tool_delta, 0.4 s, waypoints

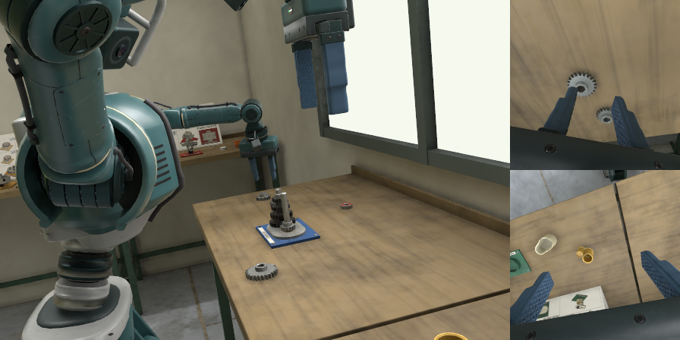R 74 43 572, 0 100 0, -15 0 99, 110. L -13 311 1424, 5 98 19, -96 0 27, 44. Base. Camera 420, -3 20 98, 99 14 0

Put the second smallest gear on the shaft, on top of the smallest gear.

R500500500 L397549565501507502500 B500500500
